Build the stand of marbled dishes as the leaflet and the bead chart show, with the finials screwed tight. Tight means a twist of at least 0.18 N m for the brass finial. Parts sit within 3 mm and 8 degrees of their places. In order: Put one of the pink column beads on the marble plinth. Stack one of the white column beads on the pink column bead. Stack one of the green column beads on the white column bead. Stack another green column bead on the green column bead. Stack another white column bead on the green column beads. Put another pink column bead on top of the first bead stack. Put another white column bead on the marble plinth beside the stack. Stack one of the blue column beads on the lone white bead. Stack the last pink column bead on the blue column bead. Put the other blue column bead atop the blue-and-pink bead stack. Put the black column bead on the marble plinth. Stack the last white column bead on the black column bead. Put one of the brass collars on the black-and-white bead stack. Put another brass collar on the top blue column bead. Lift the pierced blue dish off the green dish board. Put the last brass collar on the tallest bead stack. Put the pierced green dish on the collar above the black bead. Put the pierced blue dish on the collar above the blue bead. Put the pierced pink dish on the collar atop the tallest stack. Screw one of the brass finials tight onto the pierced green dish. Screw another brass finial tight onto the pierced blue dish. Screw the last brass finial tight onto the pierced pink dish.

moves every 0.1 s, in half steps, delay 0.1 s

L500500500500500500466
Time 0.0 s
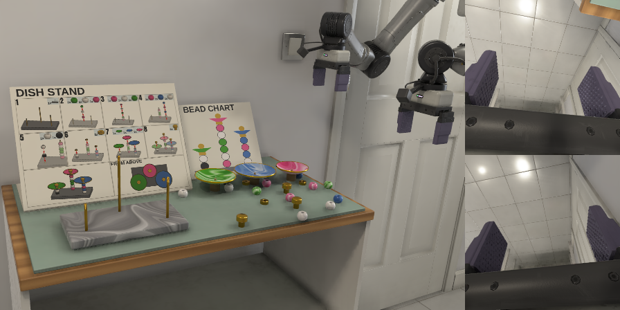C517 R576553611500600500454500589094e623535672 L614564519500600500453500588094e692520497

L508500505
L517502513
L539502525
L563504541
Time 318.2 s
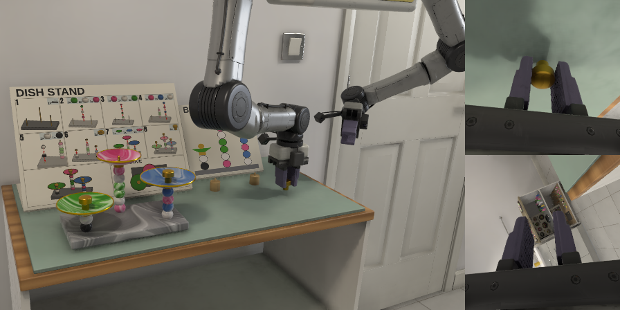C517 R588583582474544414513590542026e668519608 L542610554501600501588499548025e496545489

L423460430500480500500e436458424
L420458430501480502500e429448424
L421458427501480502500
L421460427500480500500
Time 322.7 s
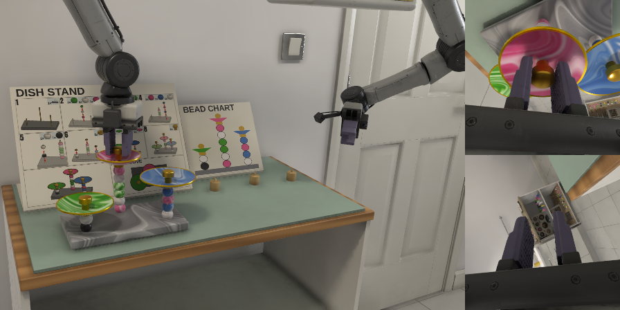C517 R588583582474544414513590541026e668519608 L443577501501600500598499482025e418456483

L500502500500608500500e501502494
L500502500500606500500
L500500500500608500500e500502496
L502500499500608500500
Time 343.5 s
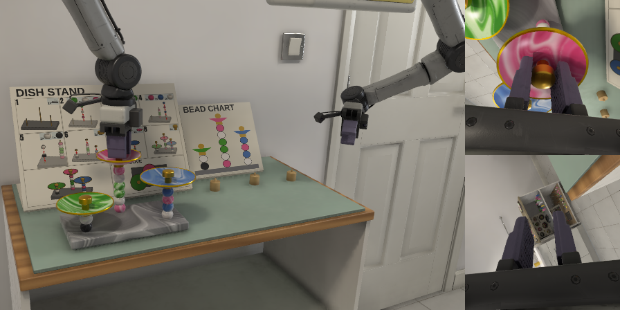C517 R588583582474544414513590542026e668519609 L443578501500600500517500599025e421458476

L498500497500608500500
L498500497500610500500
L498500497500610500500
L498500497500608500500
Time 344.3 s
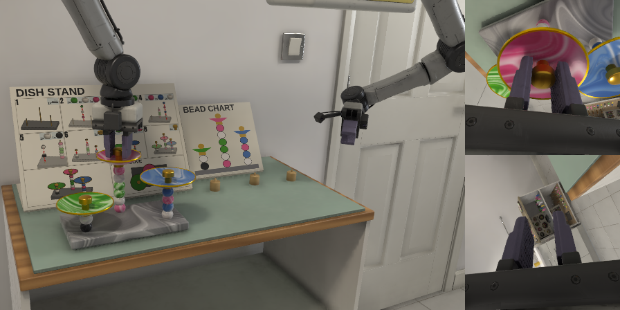C517 R588583582474544414513590542026e668519609 L443578501501600501599500484025e420457476

L496500498498610501500
L496500498498610501500
L496500498500608500500
L497500499500608500500
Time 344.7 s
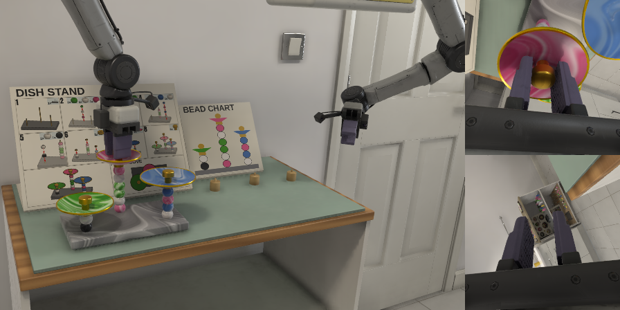C517 R588583582474544414513590542026e668519609 L443578501501600500559500419025e420457477

L497500499498608501500
L497500499499610503500
L497502499501610502500
L497502499500608500500
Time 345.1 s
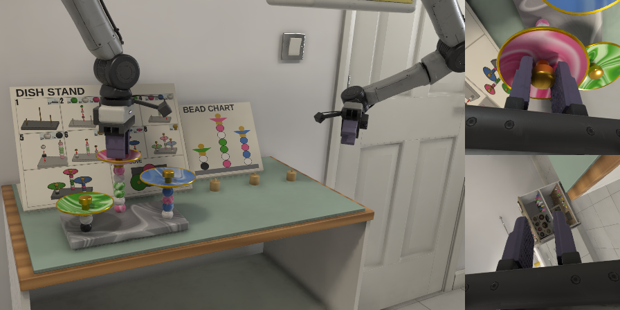C517 R588583582474544414513590542026e668519609 L443579502500600499486500401025e420457478

L499500498500608500500
L500500500500608500500
L500500500500608500500
L500500500500608500500
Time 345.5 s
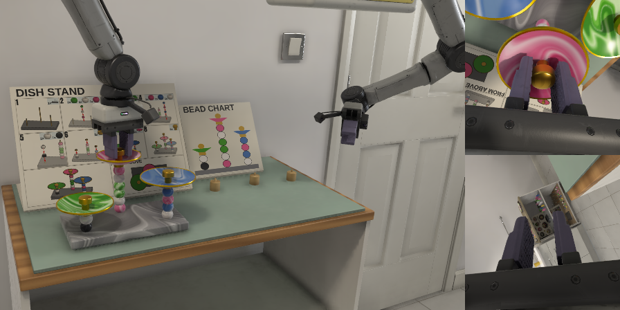C517 R588583582474544414513590542026e668519609 L443579502500600500420500440025e420457478

L499500498500608500500
L499500498500610500500
L499502498500602500515
L499502498500568500508
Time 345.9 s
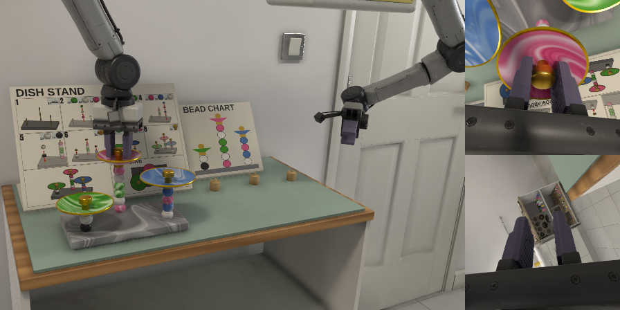C517 R588583582474544414513590542026e668519609 L443579502500600500401500513025e419457479

L499502498500532500500
hold
hold
hold
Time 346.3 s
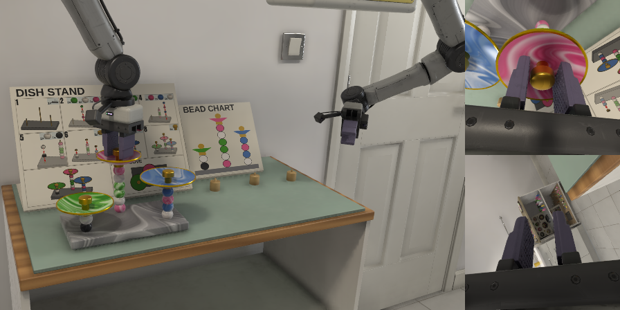C517 R588583582474544414513590541026e668519609 L443579501500600500410500544033e419458480

hold
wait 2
L500500500500458500500
L500500500500414500500
L500500500500392500500
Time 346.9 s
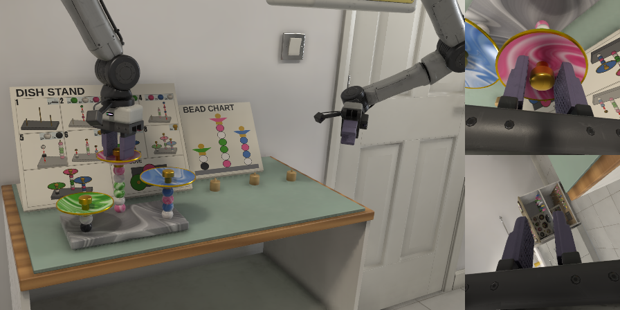C517 R588583582474544414513590542026e668519609 L443579501500600500406500534033e419458479

L500500500500392500500
L500500500498392501500
L500500500498392501500
L500500500500392500500
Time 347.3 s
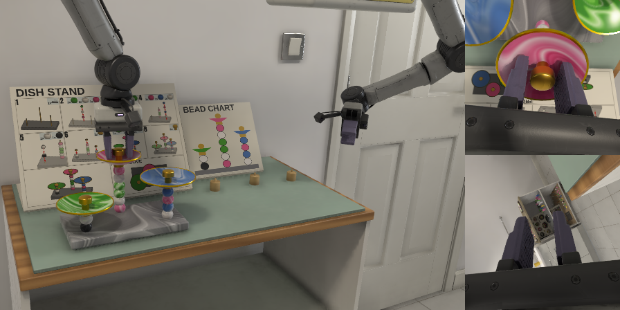C517 R588583582474544414513590541026e668519609 L443579501500600499409500459033e420458478

L499500498500392500500
L501500497500392500500
L502500499500392500500
L501500502500392500500
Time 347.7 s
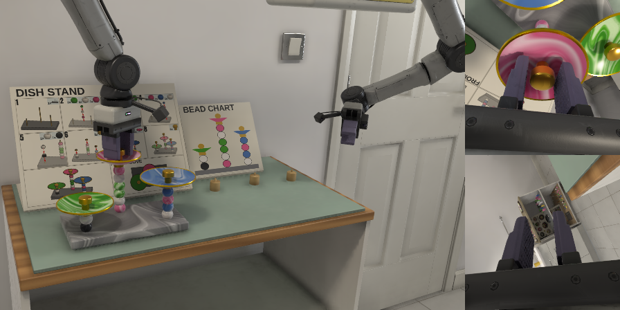C517 R588583582474544414513590542026e668519609 L443579501500600499464499407033e420458478

L500500500500392500500
L500500500500390500500
L500498500500390500500
L500498500500392500500
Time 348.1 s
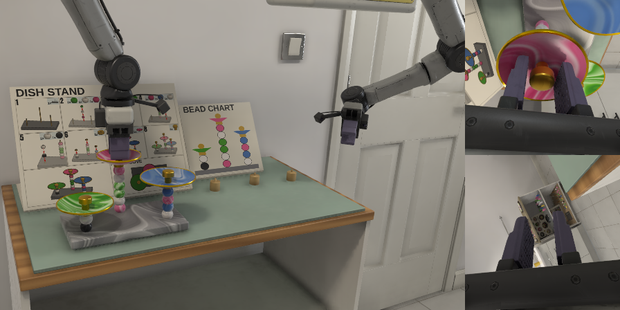C517 R588583582474544414513590541026e668519609 L443579501501600500540500409033e420458477

L500500500500392500500
L500500500500392500500
L499500498500392500500
L500500500500392500500
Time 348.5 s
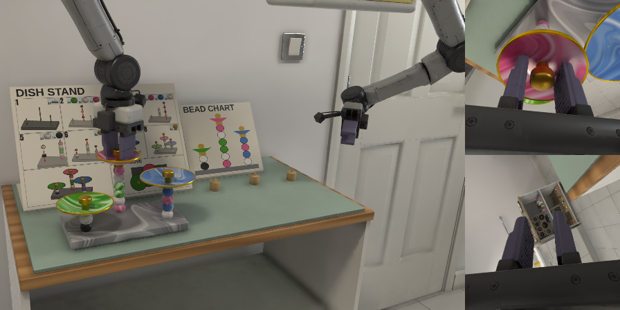C517 R588583582474544414513590541026e668519609 L443579501501600500593500463033e420458477

L499500498499392498500
L500500500499392498500
L499500498500390500500
L500500500500392500500
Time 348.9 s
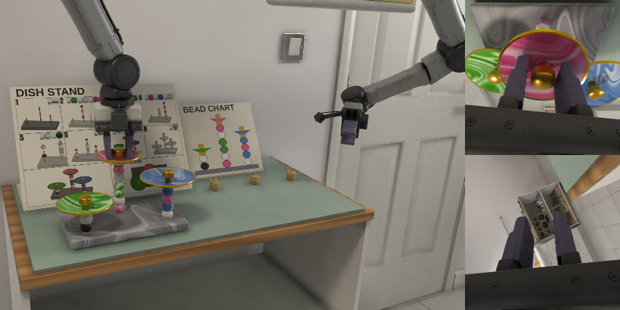C517 R588583582474544414513590541026e668519609 L443579501501600500592499539033e421458476

L500500500500392500500
L500500500500392500500
L500500500500392500500
L500500500500392500500
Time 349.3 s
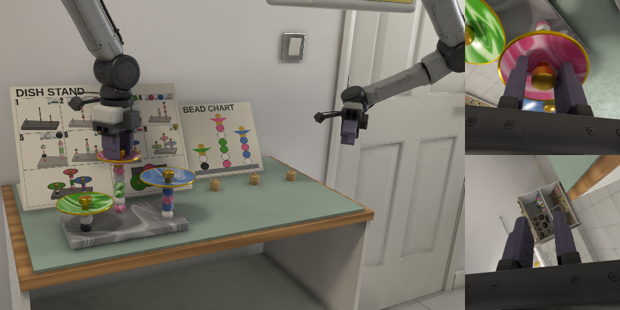C517 R588583582474544414513590541026e668519609 L443579501500600501537499593033e421458476

L500500500500398500467
L502500499500432500500
L502500499500468500500
L500500500
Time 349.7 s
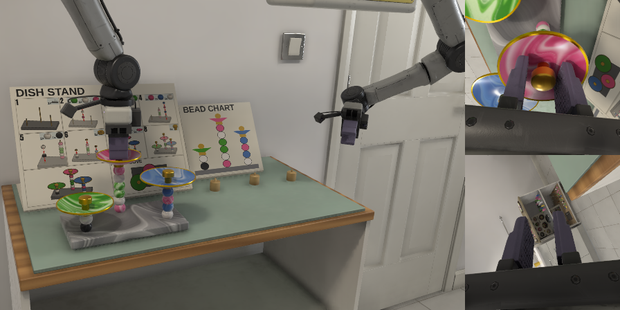C517 R588583582474544414513590541026e668519609 L443579501500600501472499596033e421458475

hold
hold
hold
hold
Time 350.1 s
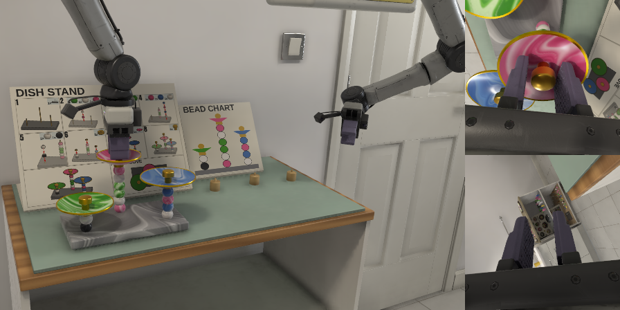C517 R588583582474544414513590541026e668519609 L443579501500600501468499595031e421458475

hold
hold
L501500497500544500500
L501500497500586500500
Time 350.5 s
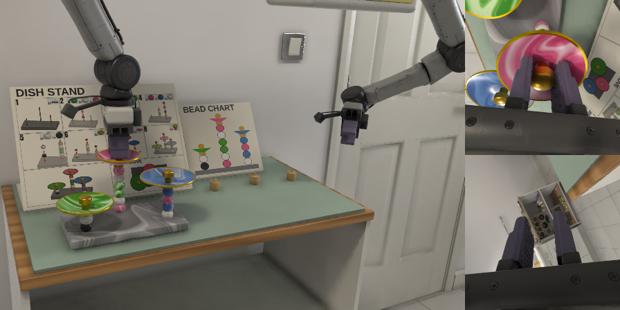C517 R588583582474544414513590542026e668519609 L443579501500600501468499595025e421458475

L501500497500608500500
L501500497498610501500
L501500497498610501500
L501500497498610501500
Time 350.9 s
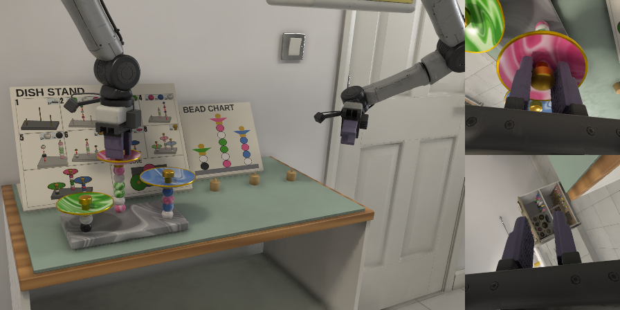C517 R588583582474544414513590542026e668519609 L443579501500600501535499594025e421458476

L500500496498610501500
L500500496498612501500
L500502496498612501500
L500502496498610501500
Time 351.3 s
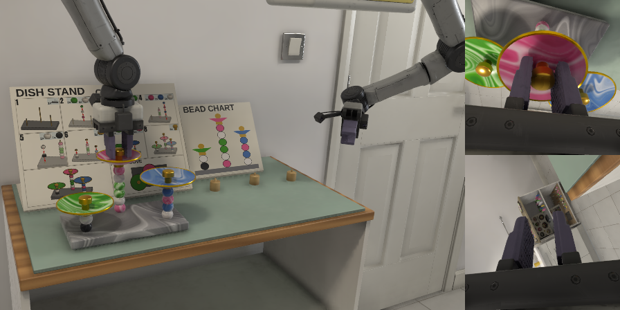C517 R588583582474544414513590542026e668519609 L443579501500600501586499551025e421458476

L500502496498610501500
L500502496498610501500
L500502496498610501500
L500500496499610503500
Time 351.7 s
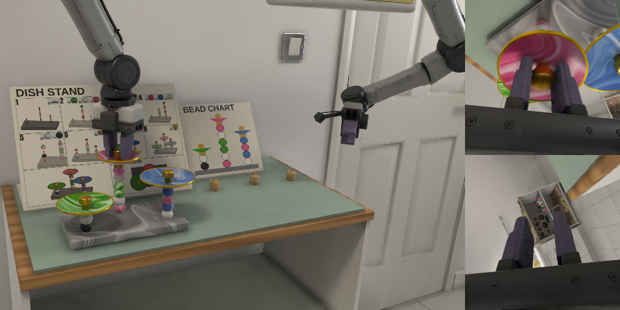C517 R588583582474544414513590542026e668519609 L443579501501600500594499465025e420458477

L498500497499610503500
L498500497500612500500
L498500497500612500500
L498500497500610500500
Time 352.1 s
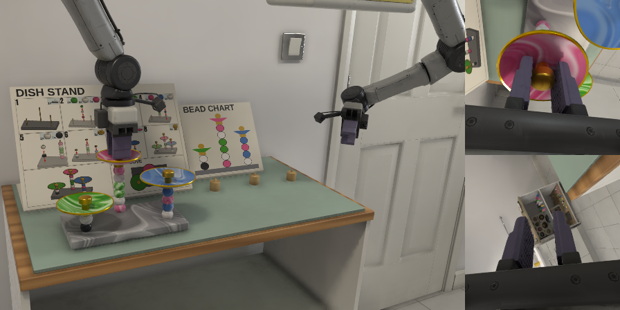C517 R588583582474544414513590542026e668519609 L443579502501600500542500409025e420458477

L498500497499610503500
L498500497501610502500
L498500497500610500500
L498500497500612500500
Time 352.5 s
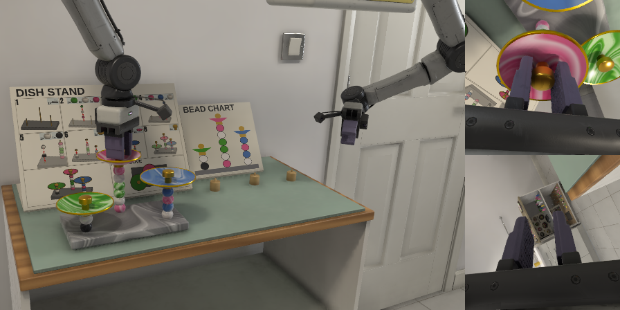C517 R588583582474544414513590542026e668519609 L443579501500600500466500406025e420458477

L498500497500612500500
L500500500500482500500
hold
hold
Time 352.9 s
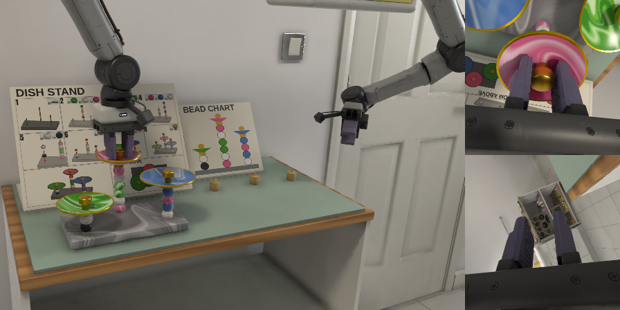C517 R588583582474544414513590542026e668519609 L444579501500600500424500434025e420458478

hold
hold
L498500501500512500500
L498500501500522500500
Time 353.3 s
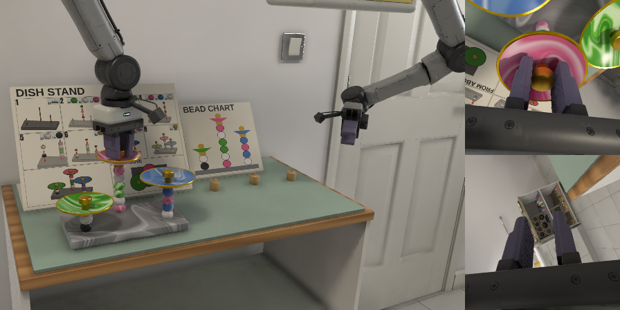C517 R588583582474544414513590541026e668519609 L444579501500600500439500421025e420458478

L498500501500528500500
L498500501500528500500
L498500501500530500500
L498500501501530502500
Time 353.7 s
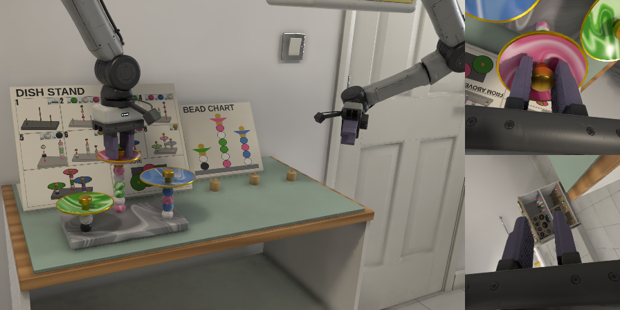C517 R588583582474544414513590541026e668519609 L444579501501600500426500432025e420458478

L498500501501530502500
L500500500500530500500
L500500500498528501500
L500500500500526500500
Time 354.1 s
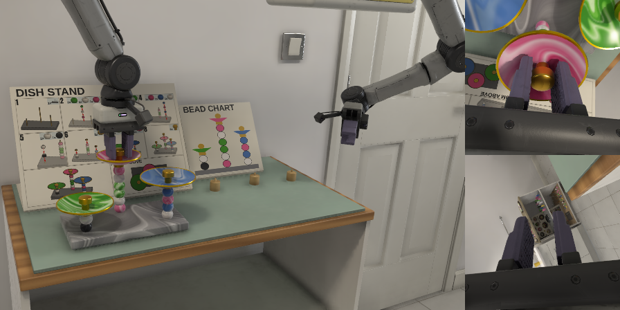C517 R588583582474544414513590541026e668519609 L443579501500600500414500449025e420458478

L500500500500518500500
hold
hold
L500500500500502500515
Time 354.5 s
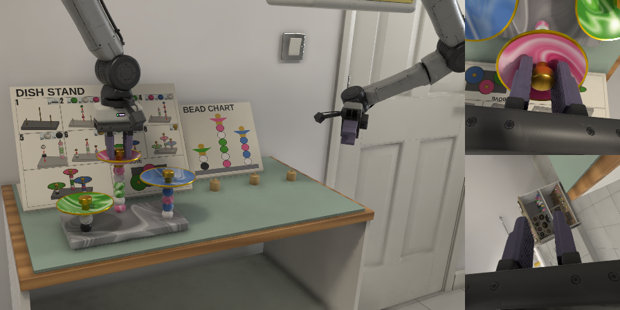C517 R588583582474544414513590541026e668519609 L443579501500600500409500460025e420458478

L500500500500502500508
hold
hold
hold
hold
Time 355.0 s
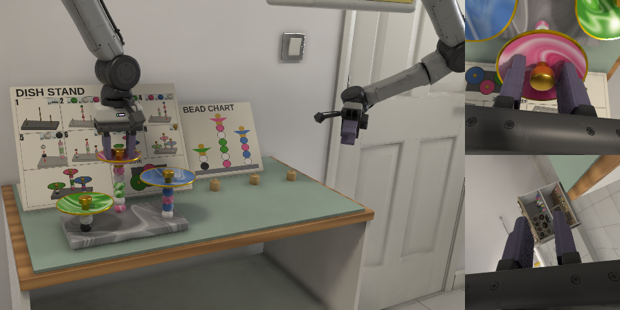C517 R588583582474544414513590541026e668519609 L443579501500600500408500460033e420458478

L502500499500494500500
L502500499500464500500
L500500500500432500500
L500500500500414500500
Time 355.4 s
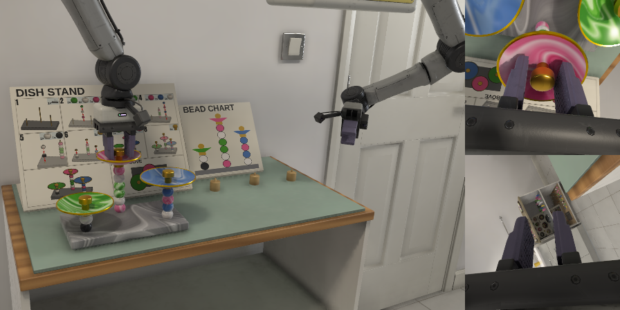C517 R588583582474544414513590541026e668519609 L444579501500600500416500445033e420458478

L500500500500410500500
L500498500500410500500
L500498500500416500467
L500500500500442500500
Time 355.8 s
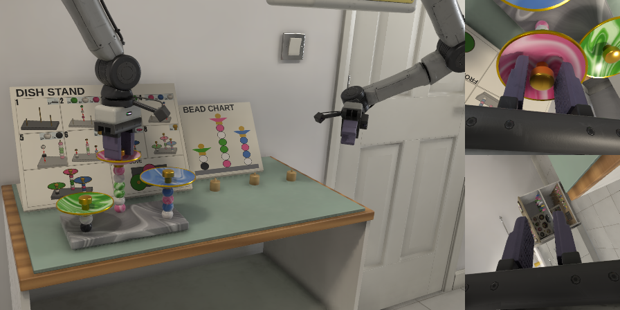C517 R588583582474544414513590542026e668519609 L443579501500600500465500406033e420458478

L500502500500474500500
L500500500500492500500
L499500498
hold
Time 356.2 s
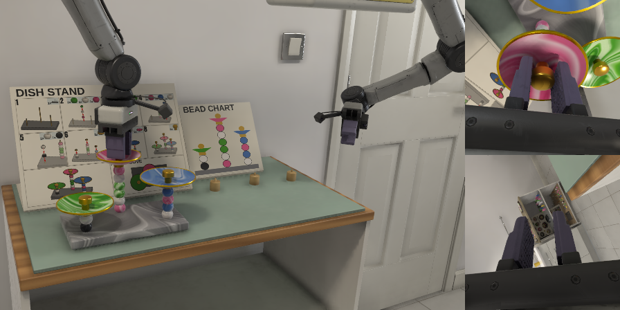C517 R588583582474544414513590542026e668519609 L443579501500600500484500401025e420458477

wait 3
L499500498500512500500
L499500498500522500500
L499500498500528500500
L501498497498530501500
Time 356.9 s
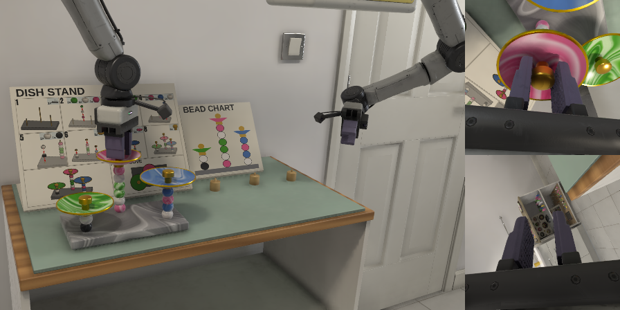C517 R588583582474544414513590542026e668519609 L443579501500600500477500403025e420458477

L501498497498530501500
L501498497500530500500
L501498497500530500500
L501500497500530500500
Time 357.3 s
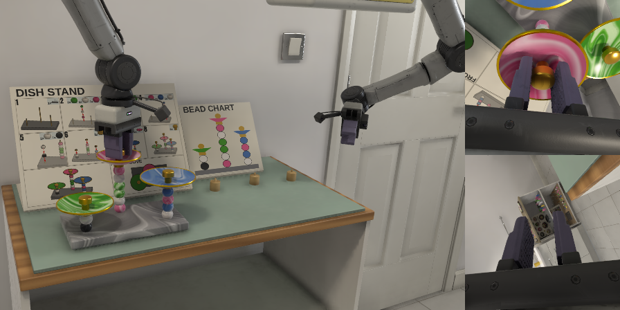C517 R588583582474544414513590542026e668519609 L443579501500600500459500409025e420458478

L501500497498530501500
L499500498498528501500
L500500500500518500500
hold
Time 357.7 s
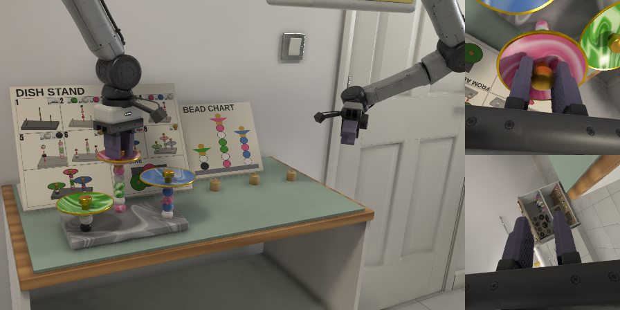C517 R588583582474544414513590542026e668519609 L444579501499600499441499419025e420458478

hold
L500500500500502500514
L500500500500502500508
hold
hold
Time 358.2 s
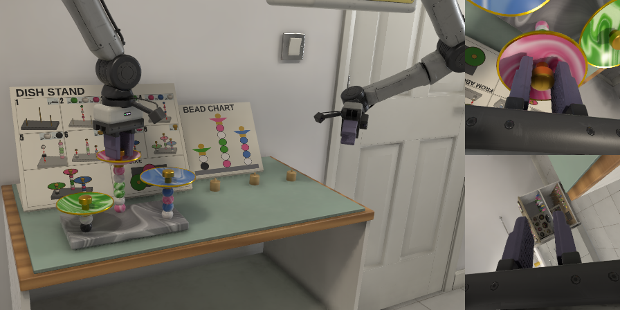C517 R588583582474544414513590541026e668519609 L444579501500600500439499421025e420458478

hold
hold
L500500500500494500500
L498500501500464500500
L498500501500432500500
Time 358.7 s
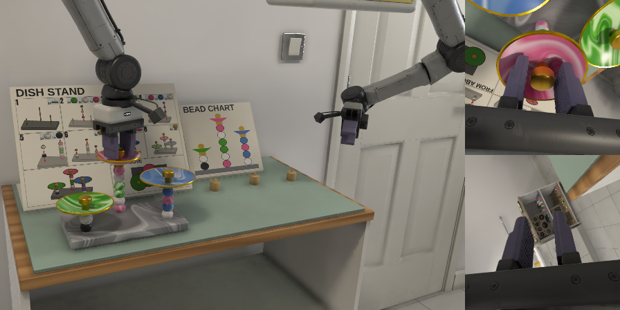C517 R588583582474544414513590541026e668519609 L444579501500600500440499420033e420458478

L498500501500414500500
L500500500500410500500
L500498500500410500500
L502498499500416500467
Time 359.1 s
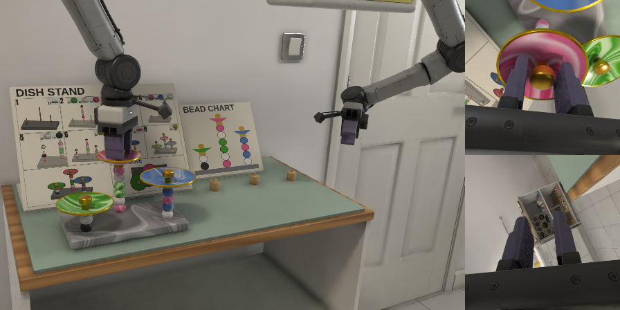C517 R588583582474544414513590541026e668519609 L443579501500600500491500400033e420458477

L500500500500444500500
L500500500500474500500
L500500500500492500500
hold
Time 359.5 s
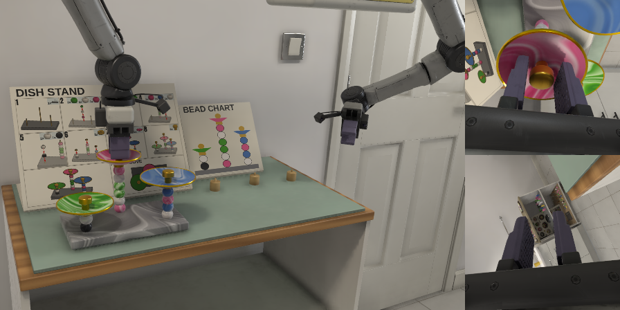C517 R588583582474544414513590541026e668519609 L443579501500600499532499405029e420458477

hold
hold
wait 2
L500500500500510500500
L500502500500522500500
